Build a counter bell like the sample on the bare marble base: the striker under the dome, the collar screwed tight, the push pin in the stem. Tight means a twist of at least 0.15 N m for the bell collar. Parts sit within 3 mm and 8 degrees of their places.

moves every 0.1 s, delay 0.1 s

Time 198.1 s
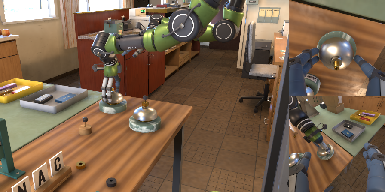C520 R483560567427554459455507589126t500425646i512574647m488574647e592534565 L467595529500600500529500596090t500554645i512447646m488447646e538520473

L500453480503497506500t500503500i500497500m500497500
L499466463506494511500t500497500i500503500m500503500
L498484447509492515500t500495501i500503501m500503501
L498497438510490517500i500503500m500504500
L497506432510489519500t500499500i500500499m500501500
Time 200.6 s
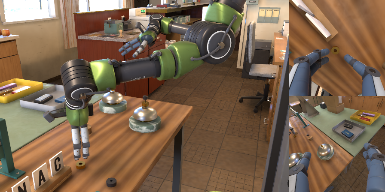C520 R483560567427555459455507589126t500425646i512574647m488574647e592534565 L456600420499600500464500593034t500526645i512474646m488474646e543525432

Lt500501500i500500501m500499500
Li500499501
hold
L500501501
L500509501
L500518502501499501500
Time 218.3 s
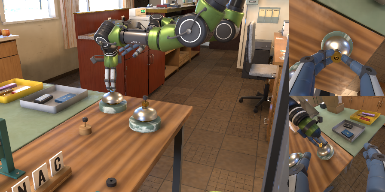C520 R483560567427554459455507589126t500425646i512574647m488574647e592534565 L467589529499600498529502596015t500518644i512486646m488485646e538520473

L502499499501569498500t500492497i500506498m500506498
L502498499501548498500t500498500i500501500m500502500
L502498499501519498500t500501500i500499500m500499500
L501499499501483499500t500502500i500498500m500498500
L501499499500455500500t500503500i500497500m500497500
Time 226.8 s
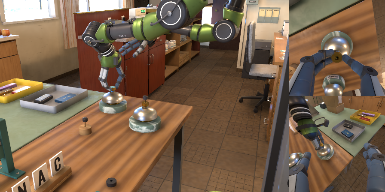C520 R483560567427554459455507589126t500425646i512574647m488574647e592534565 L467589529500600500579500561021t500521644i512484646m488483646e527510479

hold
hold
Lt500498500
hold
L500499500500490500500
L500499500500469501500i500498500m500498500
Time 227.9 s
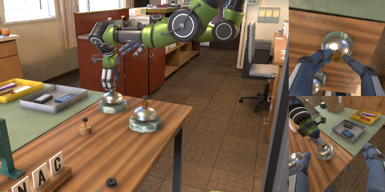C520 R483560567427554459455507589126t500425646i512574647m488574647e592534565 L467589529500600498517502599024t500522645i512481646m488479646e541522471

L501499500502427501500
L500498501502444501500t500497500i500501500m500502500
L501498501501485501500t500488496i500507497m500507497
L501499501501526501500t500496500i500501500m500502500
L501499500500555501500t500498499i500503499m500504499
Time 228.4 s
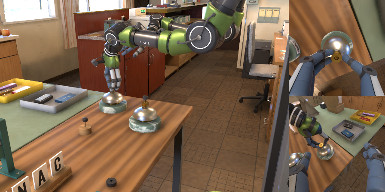C520 R483560567427554459455507589126t500425646i512574647m488574647e592534565 L467589529501600500450501587019t500519645i512483646m488483646e549527469

L501499500500568501500t500492497i500508498m500508498
L501499500501574500500t500488495i500512496m500510496
L502499500501576499500i500509497m500508497
L502498500501576499500m500508497
L502498499501569499500t500493498i500505499m500505499
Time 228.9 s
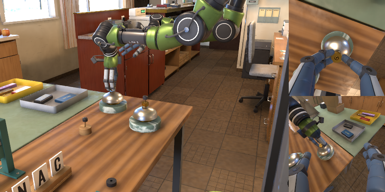C520 R483560567427554459455507589126t500425646i512574647m488574647e592534565 L467589529499600498539502592016t500519644i512486646m488485646e535517474

L502498499501548498500t500498500i500501500m500501500
L502498499501519498500t500501500i500499500m500499500
L501498499501483499500t500502500i500498500m500498500
L501499499500455500500t500503500i500497500m500497500
L501499499500437500500t500504500i500496500m500496500
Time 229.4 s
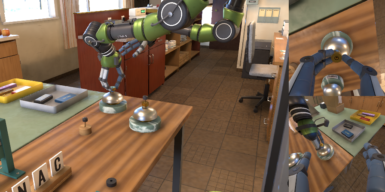C520 R483560567427554459455507589126t500425646i512574647m488574647e592534565 L467589529499600500570501572020t500521645i512484646m488483646e531514476

L501499500501429500500t500501500i500498500m500499500
L501498500501426500500i500498500m500498500
L501498500502426500500t500497501i500502501m500503501
L501498500502427501500t500497501
L500499500502438502500t500496500m500503500
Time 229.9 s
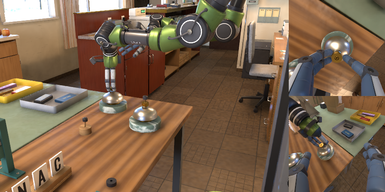C520 R483560567427554459455507589126t500425646i512574647m488574647e592534565 L467589529501600498481502598023t500522645i512481647m488481647e547525470

L501499501501476502500t500498499i500502499m500502499
L501499501501518501500t500495498i500504498m500505498
L501499500500551501500t500494497i500505497m500507497
L501499500500567500500t500495498i500504498m500506498
L501499500501573500500t500495498i500504499
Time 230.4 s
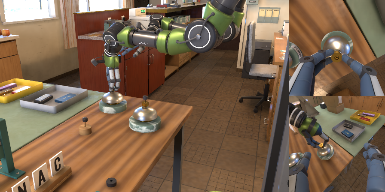C520 R483560567427554459455507589126t500425646i512574647m488574647e592534565 L467589529500600499476501597018t500519644i512485646m488484646e545525470

L501498500501575499500t500491497i500505498m500507497
L501498499501575499500t500488496i500508497m500510496
L502498499501572499500t500491497i500506498m500508497
L502498499501552499500t500497499i500502500m500502500
L502497499501526498500t500501500i500498500m500499500
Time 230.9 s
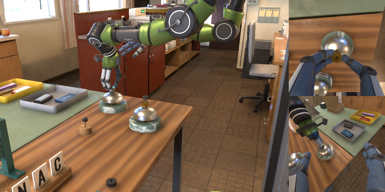C520 R483560567427554459455507589126t500425646i512574647m488574647e592534565 L467589529498600499568502573016t500519644i512486645m488484646e530512477

L501498499500490499500t500503500i500497500m500497500
L501498499500460499500t500504500i500496500m500496500
L501499499500439500500
L502499499501430500500t500501500i500499500m500499500
L501499500501426500500t500499500i500497500m500498500
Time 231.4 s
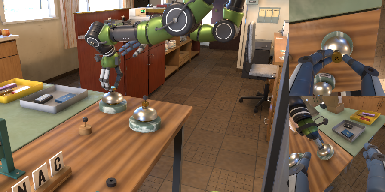C520 R483560567427554459455507589126t500425646i512574647m488574647e593534565 L467589529500600499544501590025t500523644i512481646m488480646e537519473

L501499500501426501500t500499501i500502501m500503500
L500498500502426501500t500498501m500504500
L500498500502432502500t500498501
L500498501502468502500t500501500i500499500m500499500
L501499501501511501500t500496499i500503499m500502499
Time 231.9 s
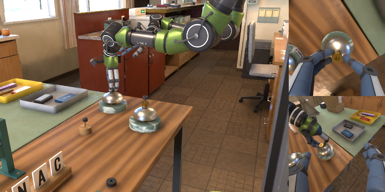C520 R483560567427554459455507589126t500425646i512574647m488574647e592534565 L467589529501600499450501587022t500522645i512483647m488483646e550527469

L501499501500546501500t500489496i500508497m500508497
L501500500500564500500t500482493i500514495m500514495
L501499500501572500500t500483493i500513495m500513495
L502499499501575499500
L502498499501576499500t500485494m500512496
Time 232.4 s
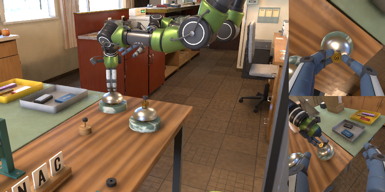C520 R483560567427554459455507589126t500425646i512574647m488574647e592534565 L467589529499600498511502599017t500519644i512485645m488484645e540521472

L502498499501574499500t500487496i500510497m500510497
L502498499501557498500t500494498i500504499m500504499
L502498498501534498500t500501500i500499500m500499500
Lt500502500i500498500m500498500
Lt500503500i500497500m500497500
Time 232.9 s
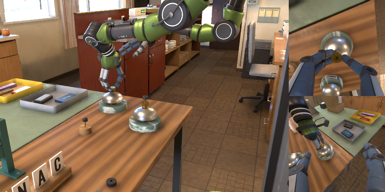C520 R483560567427554459455507589126t500425646i512574647m488574647e592534565 L467589529499600500578501562020t500521644i512484646m488483646e527510479

Li500497500m500497500
L502499499
Li500496500m500496500
Lt500501500i500496500
Lt500502501i500496501m500497501
Lm500498501
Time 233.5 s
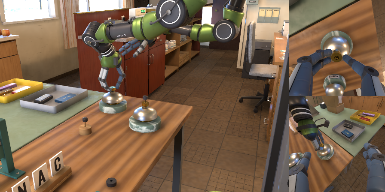C520 R483560567427554459455507589126t500425646i512574647m488574647e592534565 L467589529500600500580500560029t500524645i512478646m488478646e527509479

L501499499500491500500
L501499499500471501500i500499500m500499500
L501499499500449501500
L501499499500435501500
L501498500501428500500t500499500i500502500m500501500
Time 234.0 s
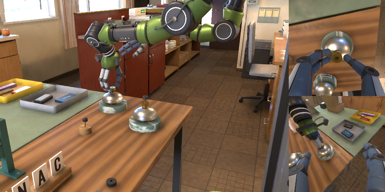C520 R483560567427554459455507589126t500425646i512574647m488574647e592534565 L467589529499600498547502588031t500525645i512476647m488476647e535517474

L501498500502426500500t500495499i500504499m500504499
L501498500502426501500t500495500i500505500m500505500
L501498500502427501500i500505500m500505500
L500498501502441502500t500501500i500504500m500504500
L501498501502480502500t500497499i500502499m500502499
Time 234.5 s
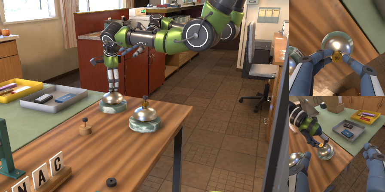C520 R483560567427554459455507589126t500425646i512574647m488574647e592534565 L467589529501600499453501588022t500521645i512482646m488481646e549527469

L501499500501522501500t500489496i500506497m500506497
L501500500500553501500t500481493i500512495m500512495
L501500500500568500500t500484494i500512496m500511497
L502499499501573500500t500483494i500511497m500511497
L502499499501576499500t500483493
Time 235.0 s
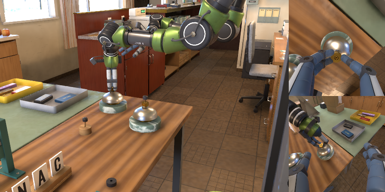C520 R483560567427554459455507589126t500425646i512574647m488574647e592534565 L467589529499600498507502600015t500518644i512485645m488484645e542523471

L502499499501576499500t500484493m500511496
L502499498501571499500t500489496i500507498m500507498
L502499498501550499500t500497499i500502499m500502499
L502499498501523498500t500501500i500499500m500499500
L501499499500487499500t500502500i500498500m500498500
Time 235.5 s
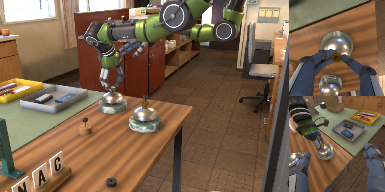C520 R483560567427554459455507589126t500425646i512574647m488574647e592534565 L467589529499600500577501564018t500519644i512484645m488484645e529511478

L501499499500458499500t500503500i500496500m500496500
L501499499500438500500t500503500i500496500
L501498499501429500500t500500499i500499500m500499500
L501498499502426500500t500499500
L501499500502426501500t500498501i500502501m500502501
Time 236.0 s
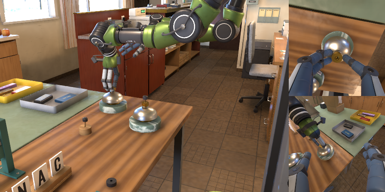C520 R483560567427554459455507589126t500425646i512574647m488574647e592534565 L467589529500600498513502599024t500522644i512481645m488481645e541522472

L501499500502427501500t500503501i500502501
L500498501502435501500t500503501m500502501
L501498501502472501500t500496499i500502500m500501500
L501499501501514501500t500486496i500508497m500508497
L501499500500549501500t500478491i500514494m500514494
